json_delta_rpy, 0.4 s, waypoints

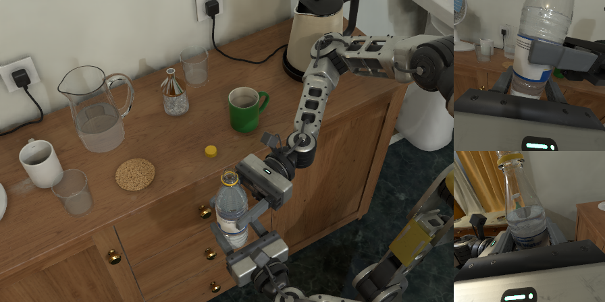R 508 -238 193, 97 26 0, 26 -97 0, 60. L 500 -248 136, 3 -100 0, -100 -3 0, 60. Camera 737 229 1008, -28 -57 -77, -87 49 -4

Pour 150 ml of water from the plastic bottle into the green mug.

{"right": {"position": {"x": -0.1, "y": 0.0, "z": 0.2}, "rotation": {"roll": 0.0, "pitch": 0.3, "yaw": 0.0}, "grip": 0.50}, "left": {"position": {"x": -0.1, "y": 1.1, "z": 1.6}, "rotation": {"roll": -0.2, "pitch": -0.1, "yaw": 0.0}, "grip": 0.91}}
